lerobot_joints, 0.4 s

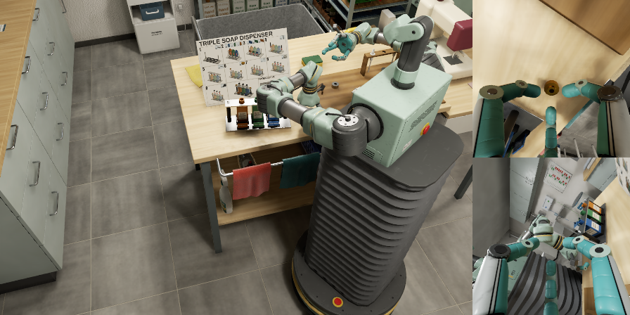R joints 43 61 -45 76 -46 97 -122, 480 -289 252, 5 100 5, -3 5 -100, 44, tips 0 -30 146, 26 15 146, -26 15 146. L joints 77 -2 -98 86 -133 98 -92, 428 -101 27, -1 0 -100, -88 -48 1, 37, tips 0 27 133, 23 -13 132, -23 -14 132. Torso joints 434. Base. Camera -363 997 1231, 51 -44 -74, -68 -73 -4
{"right_j1.pos": 42.5, "right_j2.pos": 61.4, "right_j3.pos": -44.8, "right_j4.pos": 76.4, "right_j5.pos": -46.4, "right_j6.pos": 96.7, "right_j7.pos": -121.8, "right_grip.pos": 31, "right_thumb_x.pos": 0.0, "right_thumb_y.pos": -30.1, "right_thumb_z.pos": 146.3, "right_index_x.pos": 25.9, "right_index_y.pos": 14.8, "right_index_z.pos": 146.4, "right_middle_x.pos": -26.1, "right_middle_y.pos": 14.8, "right_middle_z.pos": 146.4, "left_j1.pos": 76.7, "left_j2.pos": -1.7, "left_j3.pos": -97.7, "left_j4.pos": 86.1, "left_j5.pos": -132.7, "left_j6.pos": 98.2, "left_j7.pos": -91.5, "left_grip.pos": 26, "left_thumb_x.pos": 0.0, "left_thumb_y.pos": 26.8, "left_thumb_z.pos": 132.5, "left_index_x.pos": 22.8, "left_index_y.pos": -13.1, "left_index_z.pos": 132.3, "left_middle_x.pos": -22.9, "left_middle_y.pos": -13.7, "left_middle_z.pos": 132.5, "t1.pos": 434.2, "forward.pos": 0.0, "left.pos": 0.0, "turn_left.pos": 0.0}

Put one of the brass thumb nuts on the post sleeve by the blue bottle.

{"right_j1.pos": 42.5, "right_j2.pos": 61.4, "right_j3.pos": -44.8, "right_j4.pos": 76.4, "right_j5.pos": -46.4, "right_j6.pos": 96.7, "right_j7.pos": -121.8, "right_grip.pos": 31, "right_thumb_x.pos": 0.0, "right_thumb_y.pos": -30.2, "right_thumb_z.pos": 146.3, "right_index_x.pos": 26.0, "right_index_y.pos": 14.8, "right_index_z.pos": 146.3, "right_middle_x.pos": -26.2, "right_middle_y.pos": 14.7, "right_middle_z.pos": 146.4, "left_j1.pos": 74.2, "left_j2.pos": -2.0, "left_j3.pos": -99.1, "left_j4.pos": 84.1, "left_j5.pos": -133.9, "left_j6.pos": 95.7, "left_j7.pos": -91.5, "left_grip.pos": 27, "left_thumb_x.pos": 0.0, "left_thumb_y.pos": 26.7, "left_thumb_z.pos": 132.5, "left_index_x.pos": 23.1, "left_index_y.pos": -13.2, "left_index_z.pos": 132.4, "left_middle_x.pos": -23.2, "left_middle_y.pos": -13.9, "left_middle_z.pos": 132.6, "t1.pos": 434.2, "forward.pos": -0.1, "left.pos": -0.1, "turn_left.pos": 0.0}
